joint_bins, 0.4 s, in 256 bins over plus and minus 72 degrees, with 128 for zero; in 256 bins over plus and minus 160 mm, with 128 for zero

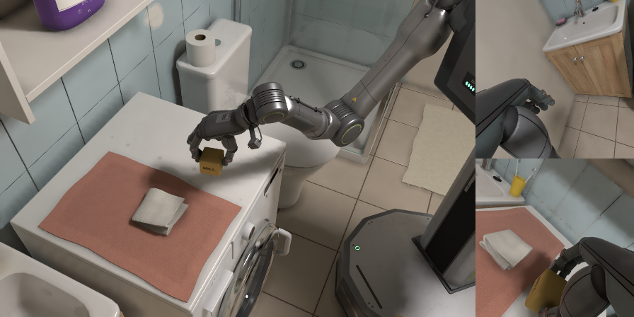R joints 41 -2 94 -27 -97 31, 759 -203 119, 11 -7 -99, 86 -50 13, 51, tips 18 20 148, 28 89 149, 7 88 149, -12 50 67, -26 49 61. L joints 31 49 98 45 -88 14, 689 496 165, 0 0 -100, -100 0 0, 114, tips 18 13 147, 25 -124 148, 5 -124 149, -15 -125 145, -33 -123 122. Torso joints 761. Camera 957 555 992, -22 -63 -75, -95 33 1

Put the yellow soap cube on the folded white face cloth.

148 130 87 130 143 146 81 128 128 128 128 128 128 128 128 128 128 128 128 128 128 128 128 128 128 128 128 128 255 128 128 128 128 128 128 128 128 128 128 128 128 128 128 128 128
